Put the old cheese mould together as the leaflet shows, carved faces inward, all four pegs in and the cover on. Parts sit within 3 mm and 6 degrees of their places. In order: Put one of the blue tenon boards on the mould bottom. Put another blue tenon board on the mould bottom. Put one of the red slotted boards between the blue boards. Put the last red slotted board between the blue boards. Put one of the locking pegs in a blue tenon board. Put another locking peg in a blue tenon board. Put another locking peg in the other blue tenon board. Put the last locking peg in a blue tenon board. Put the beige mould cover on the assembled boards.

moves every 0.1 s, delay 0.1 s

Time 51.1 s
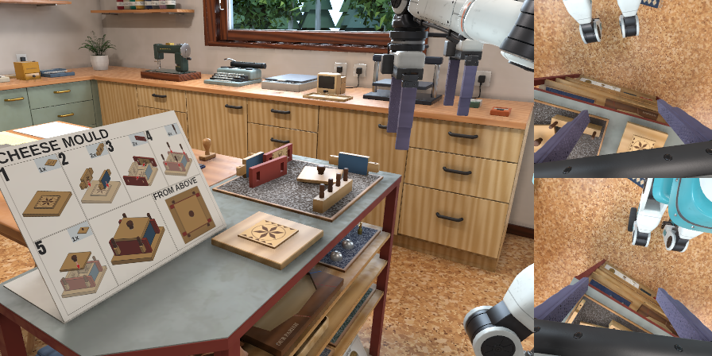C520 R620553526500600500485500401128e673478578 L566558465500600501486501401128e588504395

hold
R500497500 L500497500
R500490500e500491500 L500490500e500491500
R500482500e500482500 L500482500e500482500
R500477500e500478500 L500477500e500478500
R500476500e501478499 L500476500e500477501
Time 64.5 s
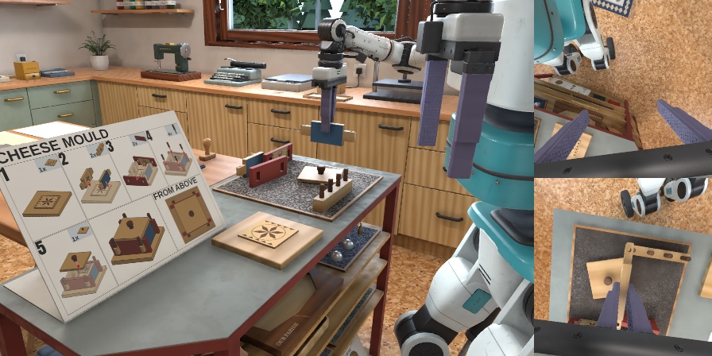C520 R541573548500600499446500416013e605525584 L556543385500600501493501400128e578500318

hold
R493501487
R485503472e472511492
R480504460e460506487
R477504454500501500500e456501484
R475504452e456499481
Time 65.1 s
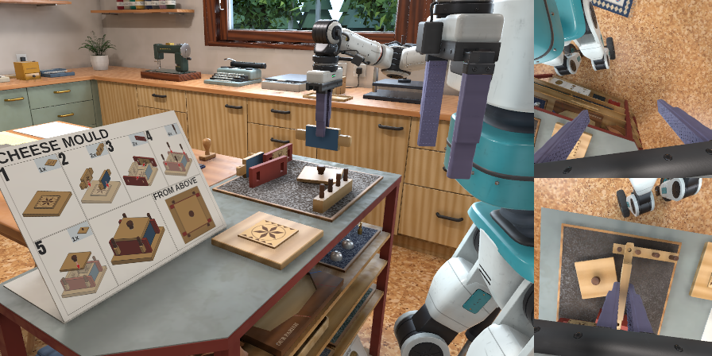C520 R535575534501600500446500416013e588528578 L556543385500600501493501400128e578500318

R474504451e456493478
R475504451499500501500e459490476
R475504453499501501500e461494472
R475504453e463499468
R475504452e465495466
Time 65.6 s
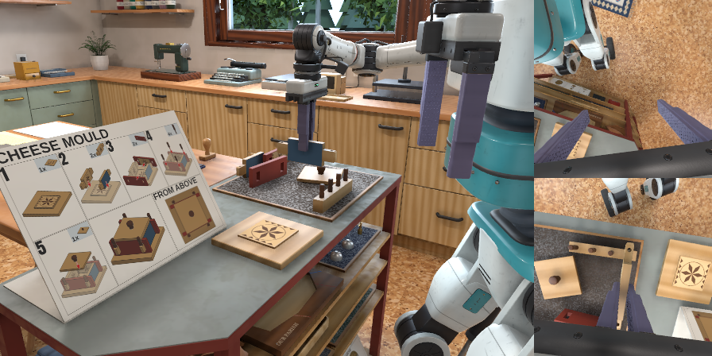C520 R521577508501600500444500417013e565526562 L556543385500600501493501400128e578500318

R475504452e467493463
R475504452
R475505452500501501500
R475505453
R475504452
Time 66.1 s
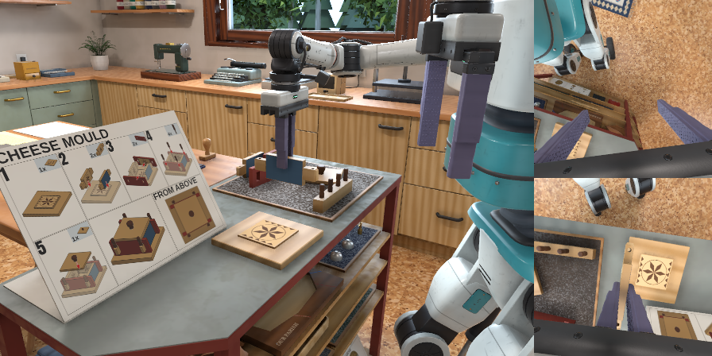C520 R506580481501600500444501417013e548524538 L556543385500600501493501400128e578500318

R475505452499500501500
R476511454
R479519458499501501500
R484529468
R489536479
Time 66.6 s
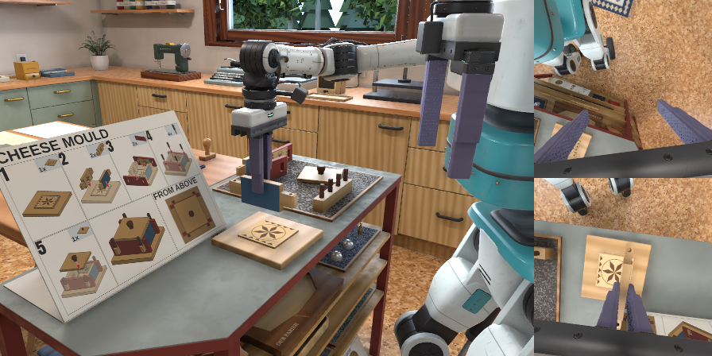C520 R494587456501600500443501418013e542525512 L556543385500600501493501400128e578500318

R494534490
R498526498
R500514501
hold
hold
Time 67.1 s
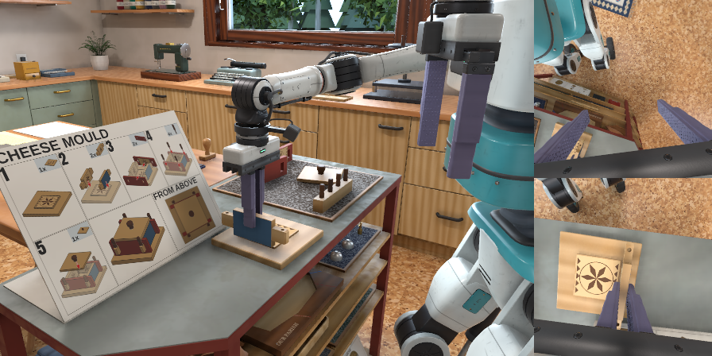C520 R492600453500600500443500418013e543530508 L556543385500600501493501400128e578500318

hold
R499503502
R498506503
R499507503
R500505502
R500504501
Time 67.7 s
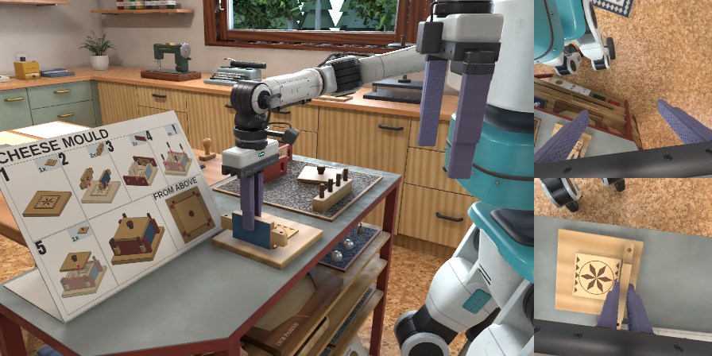C520 R491602454500600499443500418013e543531508 L556543385500600501493501400128e578500318

R500503500500500500519
hold
hold
hold
hold
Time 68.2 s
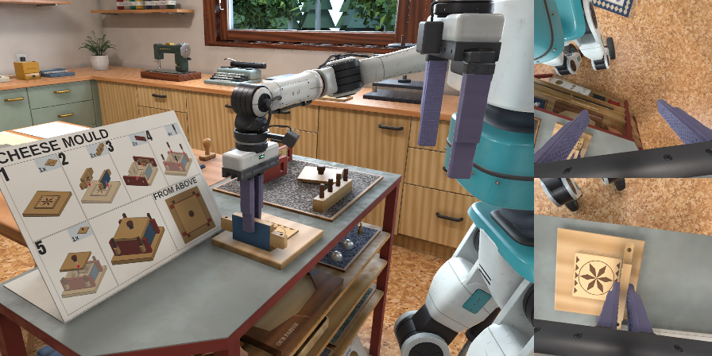C520 R491603454500600500443500418021e543531508 L556543385500600501493501400128e578500318

hold
hold
hold
R501486501
R501472502
R499463506500502500500
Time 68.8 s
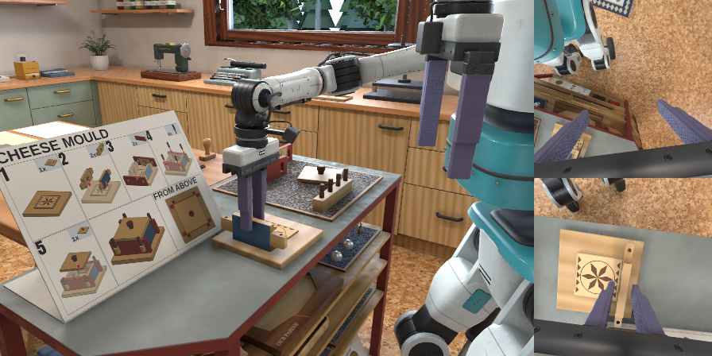C520 R491597454500600499443499418032e542528510 L556543385500600501493501400128e578500318

R498462513500505500500
R498474529500511500500
R499490544500516499500
R499499551500519499500
R499500551500519500500e510505539
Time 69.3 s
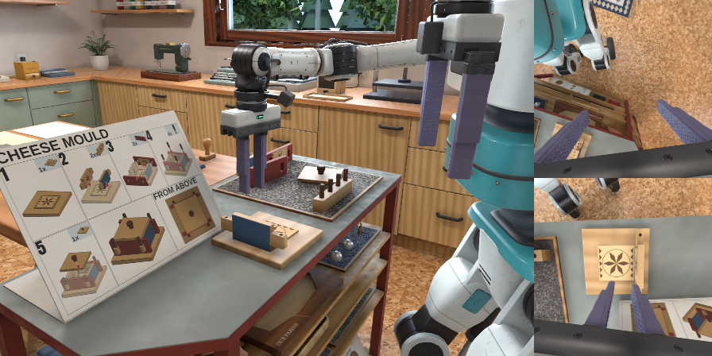C520 R491586472500600499425499434032e544524526 L556543385500600501493501400128e578501318

R499499551500519500500e511504536
R499499551500519499500e512504532
R499500551500519499500e513503530
R499501551501519499500e515501529
R499500550501519500500e514498527
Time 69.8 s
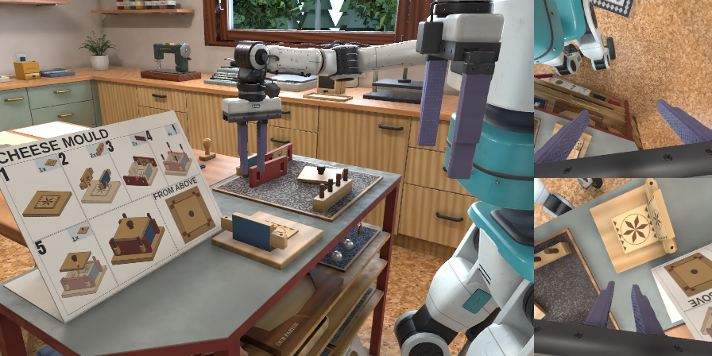C520 R490586501500600499406500465032e551526544 L556543385500600501493501400128e578500318

R498500550500519500500
R497500551500518500500
R498500551500518500500
R498500550501519500500
R498500551501519500500
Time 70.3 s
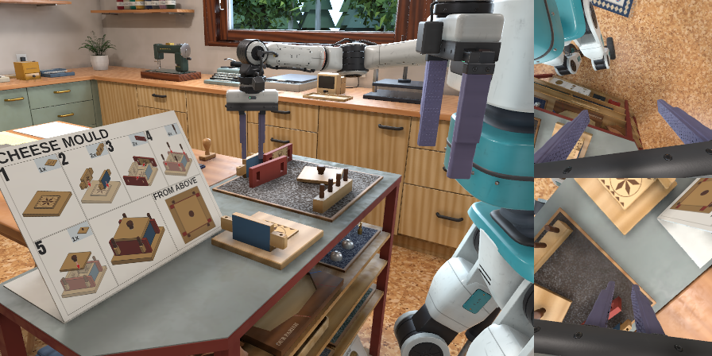C520 R489586529500600499400500501032e559524557 L556543385500600501493501400128e578501318

R499500551500519500500
R499500551500519500500
R499499551501519500500
R498499550501519500500
R498503549500518500500
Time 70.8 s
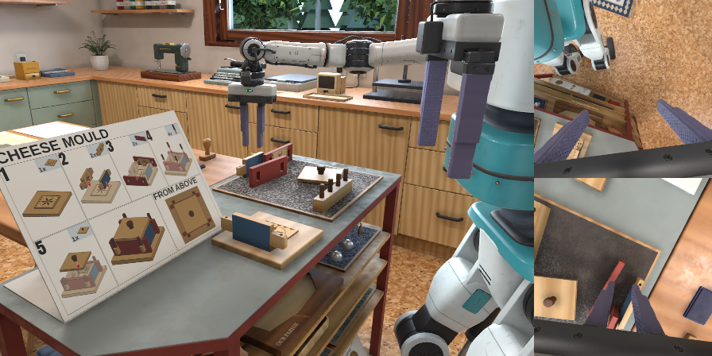C520 R488585558500600500407500538032e563523562 L556543385500600501493501400128e578501318

R498508545500516500500
R498516532501512500500
R499520517501506501500
R499515507501502501500
hold
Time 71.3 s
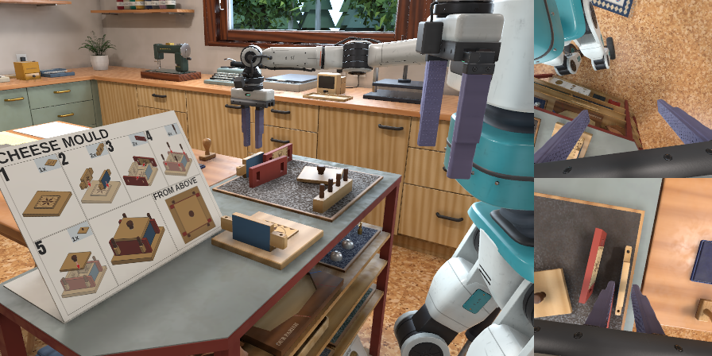C520 R488593573499600499416500555032e562524560 L556543385500600501493501400128e578501318

R500500499501500500500
hold
hold
R501511501
R501522502
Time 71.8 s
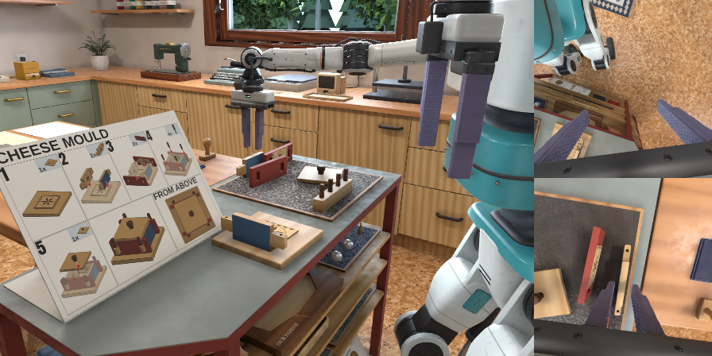C520 R488595573500600500416500555032e562525560 L556543385500600501493501400128e578500318

R500526501
R500523500
R500516500
R500509500
hold
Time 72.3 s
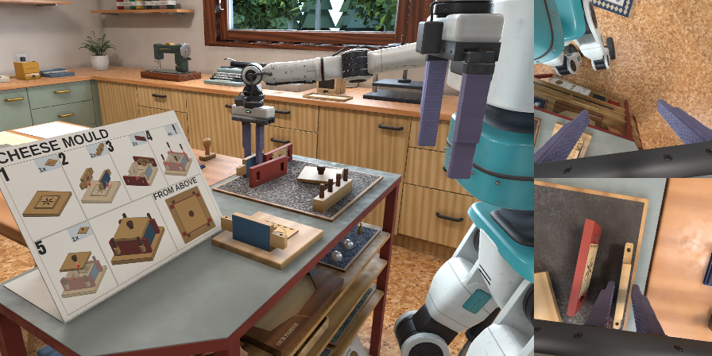C520 R488605573500600500416500555032e562529558 L556543385500600501493501400128e578500318

hold
R500500500500500500468
hold
R500500500
hold
hold
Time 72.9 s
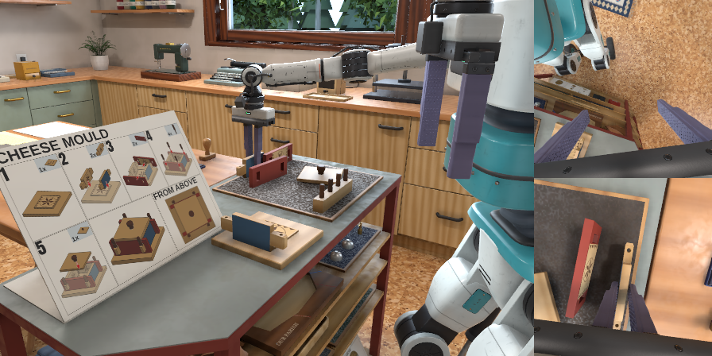C520 R488605573500600500416500555013e562529558 L556543385500600501493501400128e578501318

hold
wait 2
R500486500
R500471500
R500459500
R500456500
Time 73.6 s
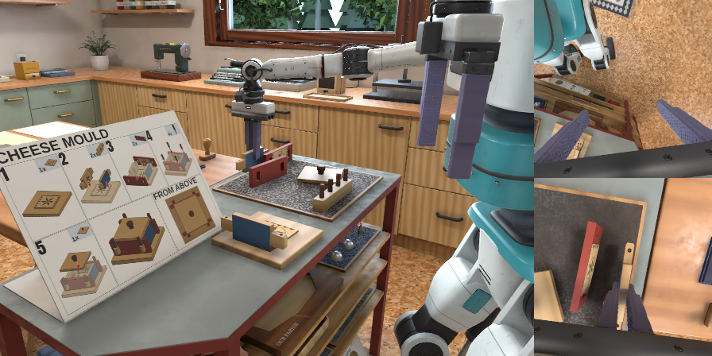C520 R488597573499600500416499554013e563525561 L556543385500600501493501400128e578501318

R500471500
hold
R500500500
hold
R500498499500499500500
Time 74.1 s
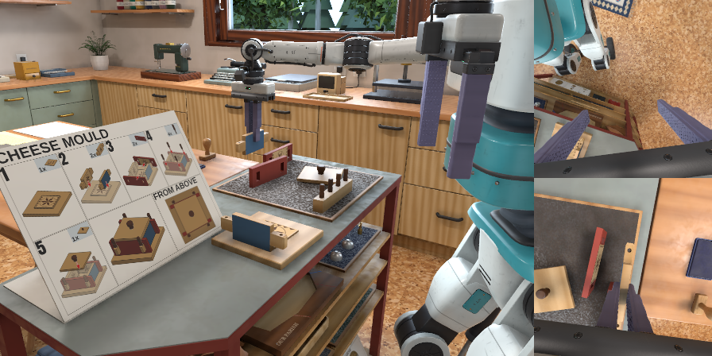C520 R488587573500600500416500555013e563521561 L556543385500600501493501400128e578501318

R502492491500496500500
R504486481500491500500
R507488468500485500500
R510494456499480500500
R512498450499477499500
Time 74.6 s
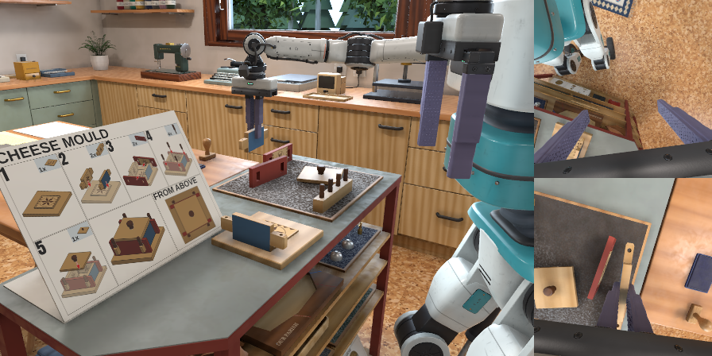C520 R490582562499600501408499539013e566521565 L556543385500600501493501400128e578501318

R511500449499477499500
R510501449499477499500
R510500449500477499500
R510500450500477500500
R510500450499477500500
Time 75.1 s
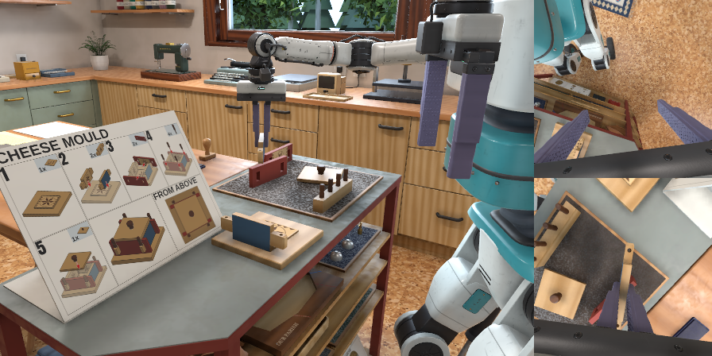C520 R496582534499600501400499495013e565523563 L556543385500600501493501400128e578500318

R510500451499477499500
R511500451499477499500
R510500450500477500500
R510500450500477500500
R510500450500477500500
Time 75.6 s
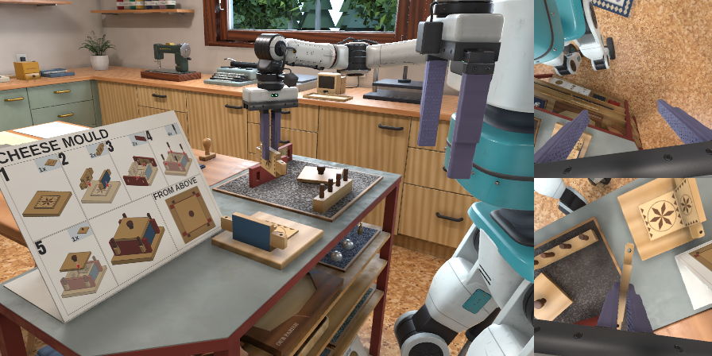C520 R502582506500600500412500452013e557525554 L556543385500600501493501400128e578500318

R510501450499478500500
R510507453499479500500
R509516458500481500500
R507527470500486500500
R504534482499491500500
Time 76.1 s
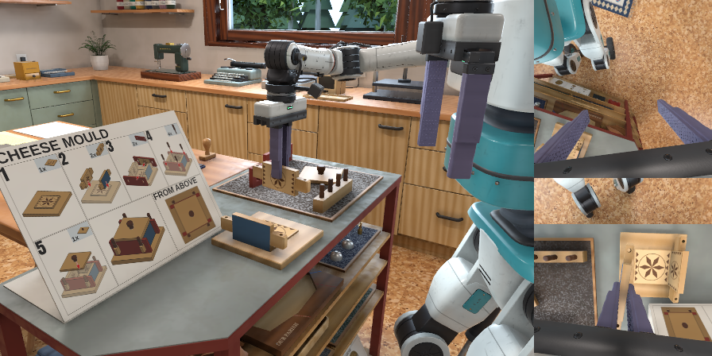C520 R507587481500600500438500421013e550528541 L556543385500600501493501400128e578500318

R502531492499496500500
R501523497
R500511499
hold
hold
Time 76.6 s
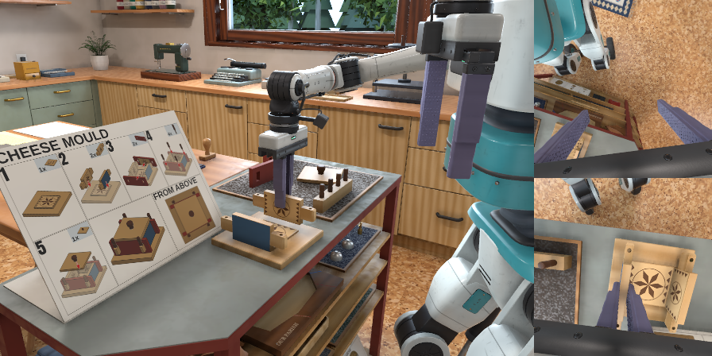C520 R508600477500600500443500418013e550533540 L556543385500600501493501400128e578500318

hold
R500504500
R500508499
R500508499500499500500
R500505499
R500504499
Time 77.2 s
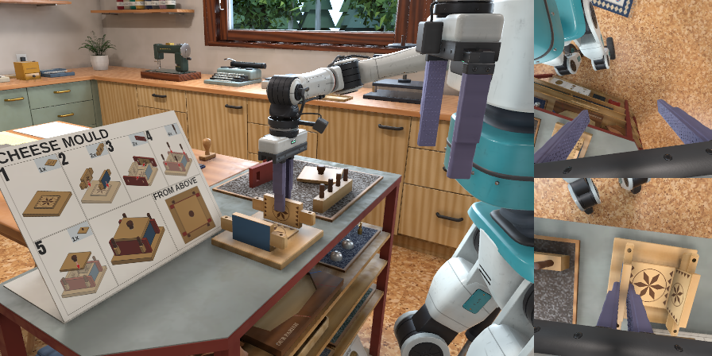C520 R508602477500600500443500418013e551534539 L556543385500600501493501400128e578501318

R500503499500500500519
hold
hold
hold
R500500500
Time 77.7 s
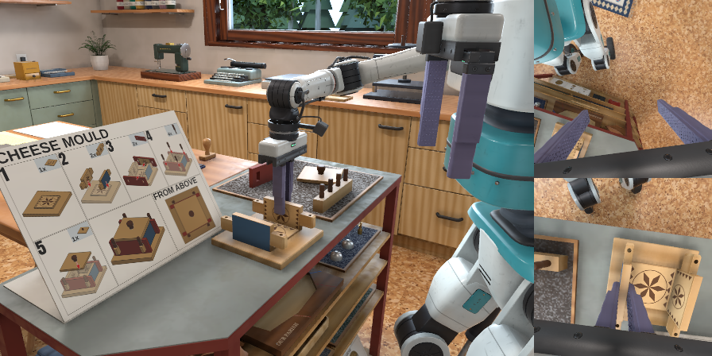C520 R508603477500600500443500418032e551535539 L556543385500600501493501400128e578501318

hold
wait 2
R500485500
R500469501500501500500
R500460507500503500500
R500461517500507500500
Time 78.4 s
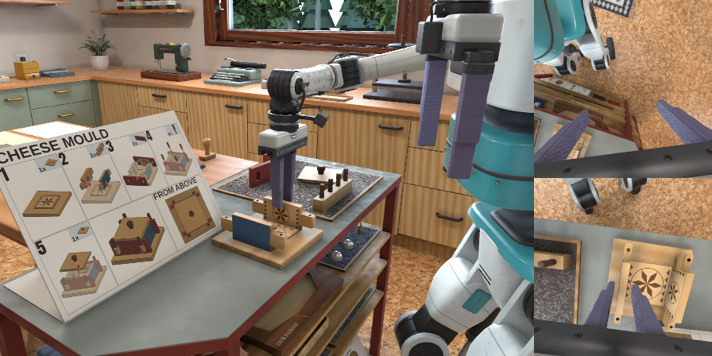C520 R508594477500600500442499418032e550529541 L556543385500600501493501400128e578501318

R500475533500513500500
R500491547500518499500
R500500554500521499500
R500501556500521500500
R500501555500520500500
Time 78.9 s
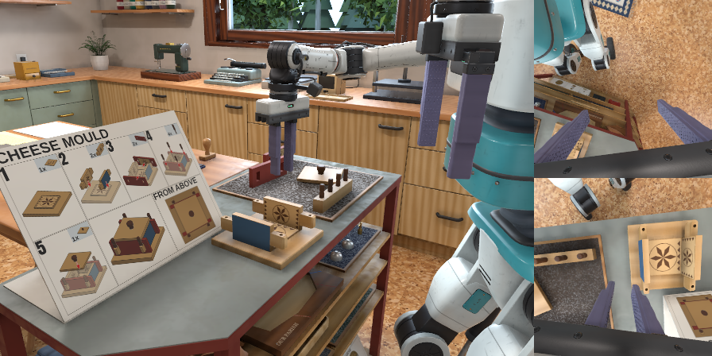C520 R508586500500600499420499440032e560526558 L556543385500600501493501400128e578501318

R499501554500521499500
R499501554500521499500
R500501554501521500500
R500500553501521500500
R499500553500520500500
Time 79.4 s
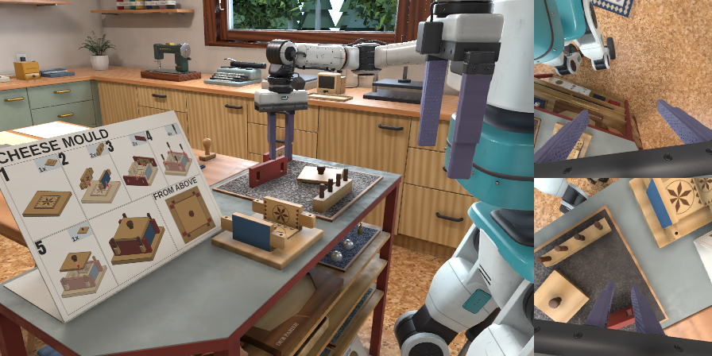C520 R508586531500600499403500476032e573525570 L556543385500600501493501400128e578501318

R499500553500520500500
R500500554501521500500
R500499554501521500500
R500500554501521500500
R500500554501520500500
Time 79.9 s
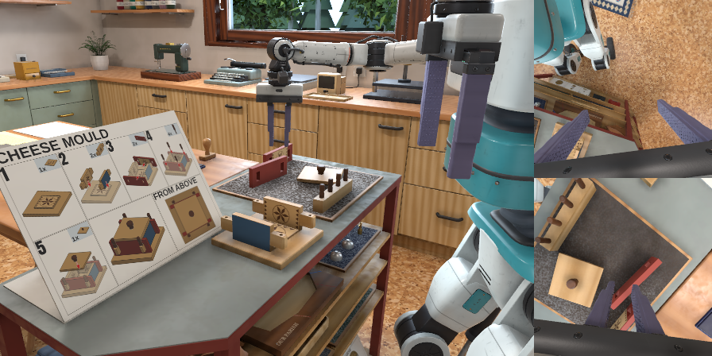C520 R508586561500600499401500516032e582523576 L556543385500600501493501400128e578501318

R500500554500520500500
R500503553500520500500
R500508549501519501500
R499515535501513501500
R500520520501507500500
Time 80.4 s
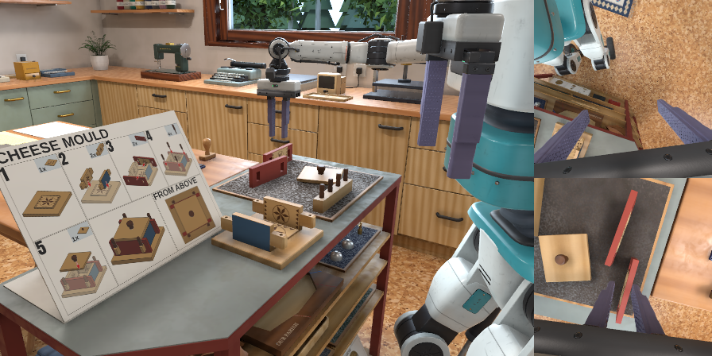C520 R508588589500600499414500551032e582523576 L556543385500600501493501400128e578501318

R500515508502503500500
R499505502
hold
R500500500500500500500
hold
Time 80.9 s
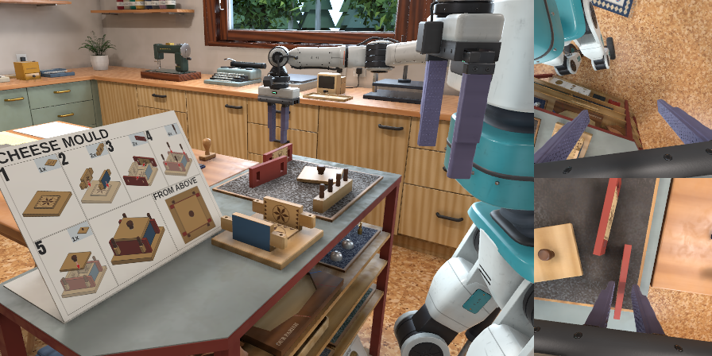C520 R508593592499600500416499555032e581524575 L556543385500600501493501400128e578501318

hold
R500510499
R501520498
R501524499
R500521500
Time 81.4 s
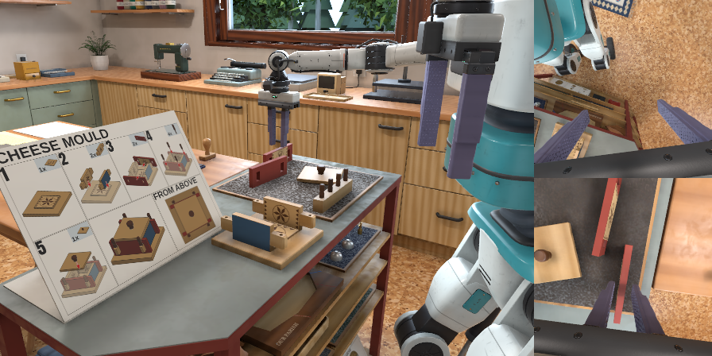C520 R508599592500600500416500555032e581527575 L556543385500600501493501400128e578501318

R500515501
R500509500
R500504500
hold
R500500500
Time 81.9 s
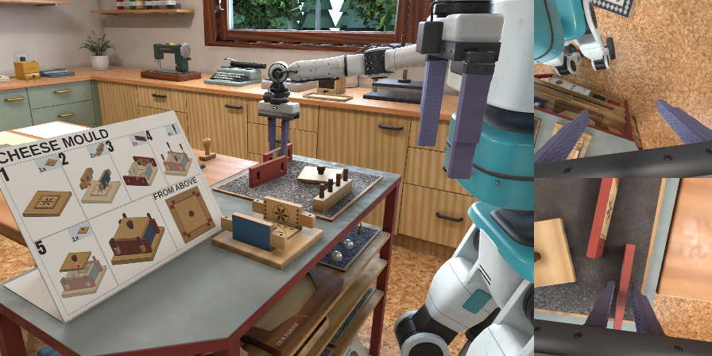C520 R508605592500600500416500555032e581528574 L556543385500600501493501400128e578501318

R500500500500500500468
hold
hold
hold
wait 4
R500485498
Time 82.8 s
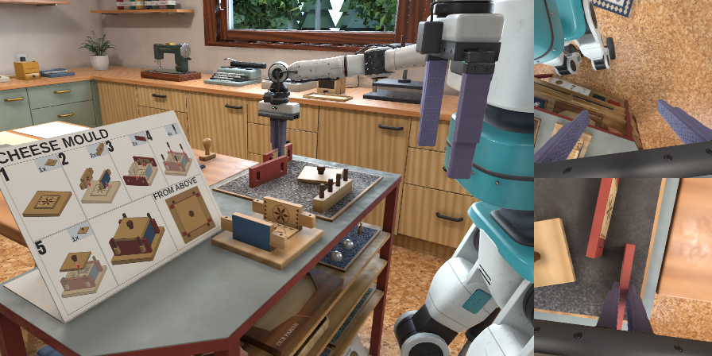C520 R508605592500600500416500555013e581528574 L556543385500600501493501400128e578501318

R500469496
R500458488
R499457481
R499472486
hold
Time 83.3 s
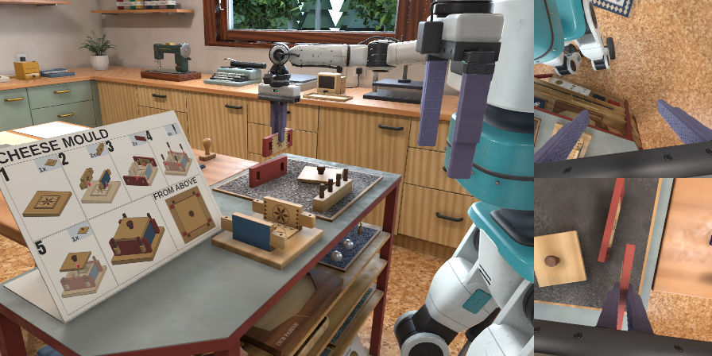C520 R508587586499600500416499555013e583522576 L556543385500600501493501400128e578500318

hold
hold
R499486495
R497472489
R493470475
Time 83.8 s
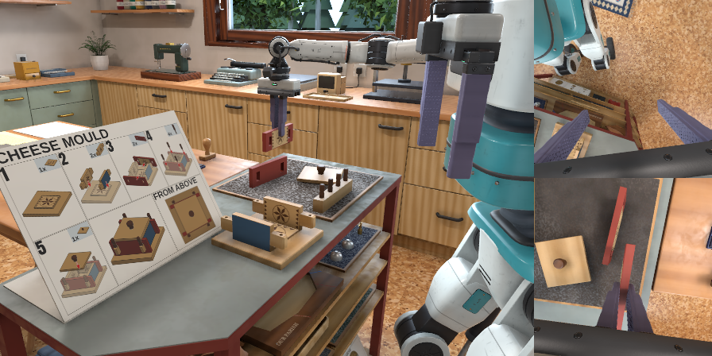C520 R507582585499600500417500555013e582520576 L556543385500600501493501400128e578500318

R489477459
R487486451
R486494449500501500500
R486498448
R486499447
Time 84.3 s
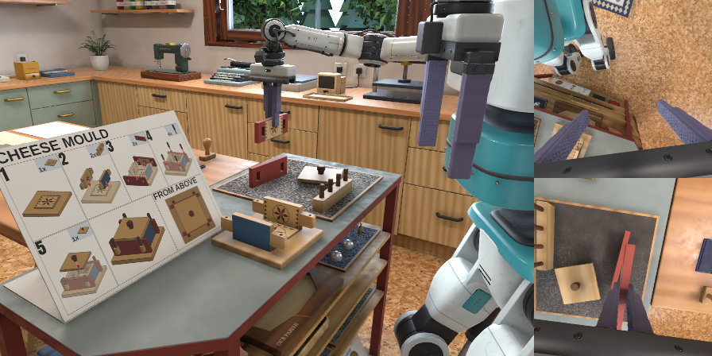C520 R501574561500600501417499556013e573520571 L556543385500600501493501400128e578500318

R487500447499500500500
R487500447
R486499447
R486499447
R486499448
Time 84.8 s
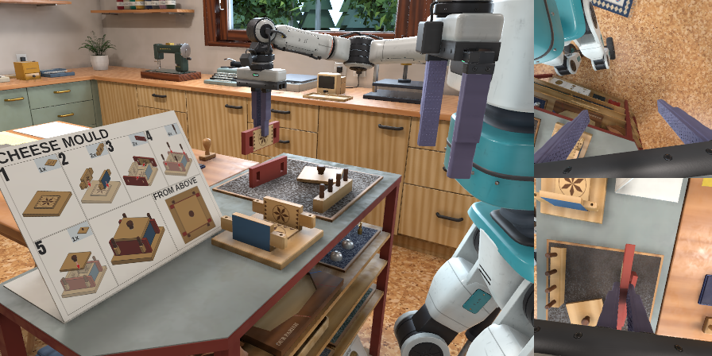C520 R493573531500600500417500556013e560521558 L556543385500600501493501400128e578500318

R487500448
R487500448500501500500
R487500448
R486501447
R486504448
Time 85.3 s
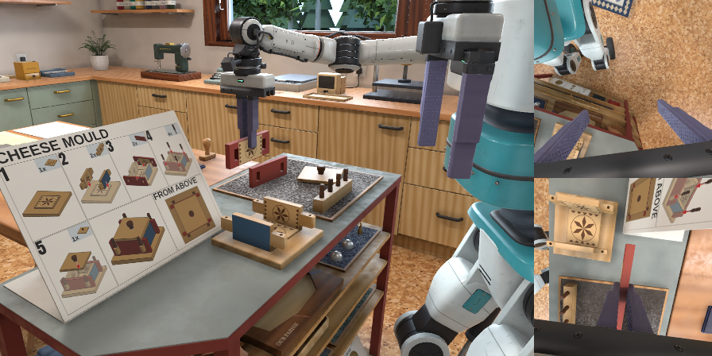C520 R486573502501600500418500557013e547520538 L556543385500600501493501400128e578500318

R488513454
R490524461
R493535472
R495541483
R497539492
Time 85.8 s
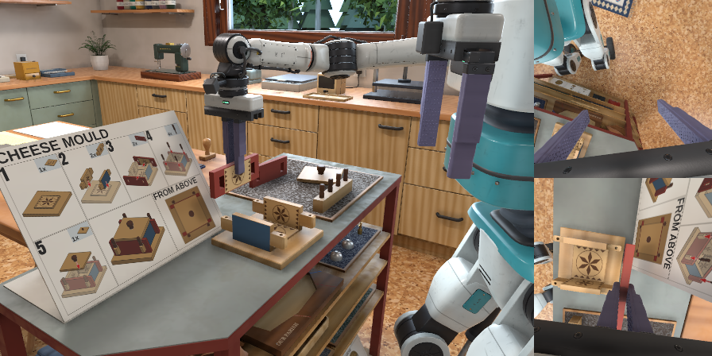C520 R480586481501600500418500557013e543525520 L556543385500600501493501400128e578500318

R499533497
R500522499
R501513500
R500508500500501501500
R500506500
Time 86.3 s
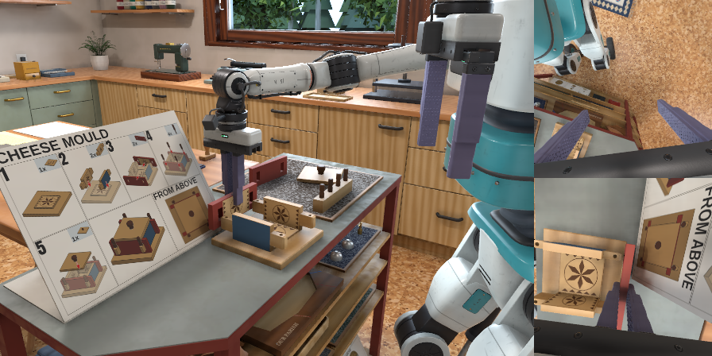C520 R480600479500600500418500557013e544530519 L556543385500600501493501400128e578500318

hold
hold
hold
R501502500
R501504500
R501505499
